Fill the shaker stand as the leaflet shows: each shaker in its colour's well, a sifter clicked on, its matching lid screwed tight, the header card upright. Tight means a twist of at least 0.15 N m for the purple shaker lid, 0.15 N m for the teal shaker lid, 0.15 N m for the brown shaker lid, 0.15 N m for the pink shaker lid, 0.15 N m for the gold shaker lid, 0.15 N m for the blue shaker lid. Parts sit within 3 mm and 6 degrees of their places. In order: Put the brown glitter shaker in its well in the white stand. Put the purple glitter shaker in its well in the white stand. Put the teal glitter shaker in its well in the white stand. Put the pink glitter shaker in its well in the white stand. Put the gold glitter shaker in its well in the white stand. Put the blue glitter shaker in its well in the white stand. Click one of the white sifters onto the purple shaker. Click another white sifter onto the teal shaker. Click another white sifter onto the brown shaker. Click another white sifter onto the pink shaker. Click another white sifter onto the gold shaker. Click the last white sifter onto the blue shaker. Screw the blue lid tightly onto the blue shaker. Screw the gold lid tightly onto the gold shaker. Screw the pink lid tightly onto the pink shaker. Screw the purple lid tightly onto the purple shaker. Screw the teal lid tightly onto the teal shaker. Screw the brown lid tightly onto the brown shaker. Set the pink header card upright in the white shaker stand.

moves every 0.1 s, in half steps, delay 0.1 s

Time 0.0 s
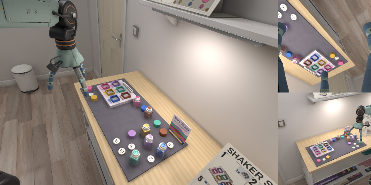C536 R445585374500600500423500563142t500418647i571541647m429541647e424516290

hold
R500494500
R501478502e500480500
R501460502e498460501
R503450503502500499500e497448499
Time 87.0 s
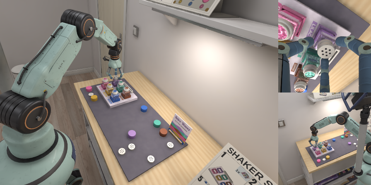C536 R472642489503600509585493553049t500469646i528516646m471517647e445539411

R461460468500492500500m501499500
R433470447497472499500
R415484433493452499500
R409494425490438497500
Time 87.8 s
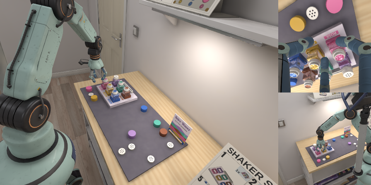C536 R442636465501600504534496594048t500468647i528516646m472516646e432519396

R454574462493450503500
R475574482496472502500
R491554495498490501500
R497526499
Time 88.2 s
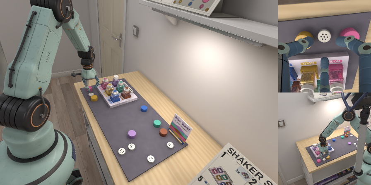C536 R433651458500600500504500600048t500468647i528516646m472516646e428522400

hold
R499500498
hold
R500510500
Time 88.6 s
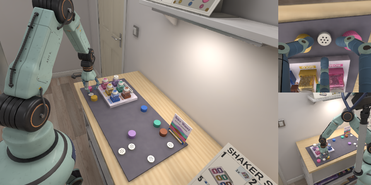C536 R433653457500600500504500600048t500468647i528516646m472516646e429524402

R500530500
R502544499
R502544499
R501532497
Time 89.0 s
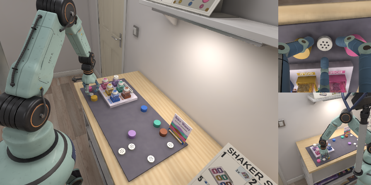C536 R433660457500600500504501600048t500468647i528516646m472516646e429527405

R501516497
R500504500
hold
hold
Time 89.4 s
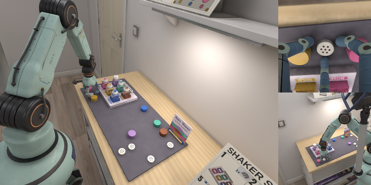C536 R433663457500600500504500600048t500468647i528516646m472516646e430529408

Rt500505500i496498500m504498500
hold
Rt500505500i496498500m504498500
Rt500505500i496498500m504498500
Rt500505500i496498500m504498500
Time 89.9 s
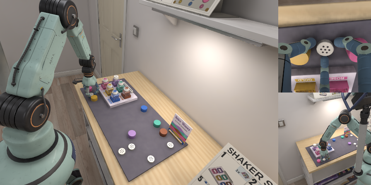C536 R433663457500600500504500600039t500473646i524514646m476514646e430529408

Rt500505500i496497500m504498500
Rt500505500i496497500m504498500
Rt500502499i498498499m503498499
Rt500508496i490494495m511494495
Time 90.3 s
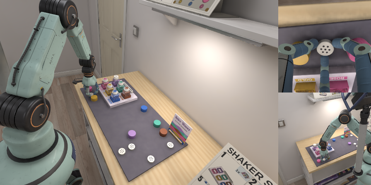C536 R433663457500600500504500600032t500478647i521512647m478513647e430529408

Rt500513493i482490490m518489490
Rt500516492i480489489m520488489
Rt500515493
hold
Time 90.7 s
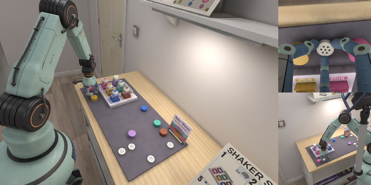C536 R433663457500600500504500600028t500480646i520512646m480512646e430529408

hold
R500472500
R499440498
R499414498
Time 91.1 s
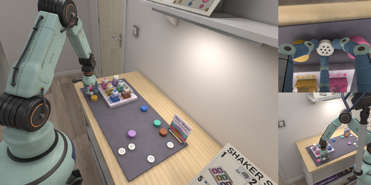C536 R433659457500600500504500600028t500480646i519512646m480512646e429528406

R504402500
R533412512500498500500
R567434522
R596466528
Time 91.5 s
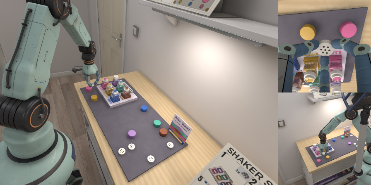C536 R438640459500600501503499600028t500480646i519512646m480512646e429518396

R608488532
R610498531
R608498532
R608496532
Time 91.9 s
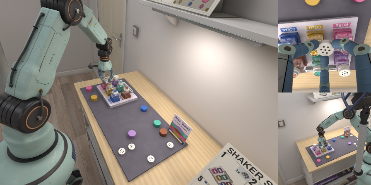C536 R461637465499600500503500600028t500480646i519512646m480512646e438522397

R608496532
R589504527
R562512520
R532510511
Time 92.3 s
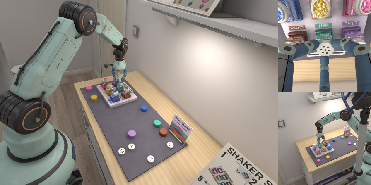C536 R481637471499600500503500600028t500480646i519512646m480511646e448531402

Rm520490490
hold
hold
R500500500502500499500
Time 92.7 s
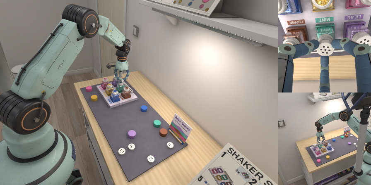C536 R484638472500600500503500600028t500480646i519512646m480512646e450533404

R498504496513500499500
R497506493524500497500
R498506490525500498500
R499508492522500500500
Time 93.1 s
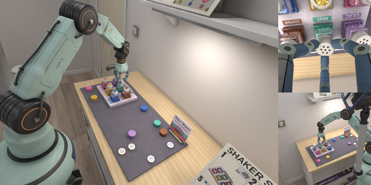C536 R484639472501599512503488599028t500480646i520512646m480512646e450530400

R500508500513502499500
R501502508
R500502511494500500500
R499504509479498502500
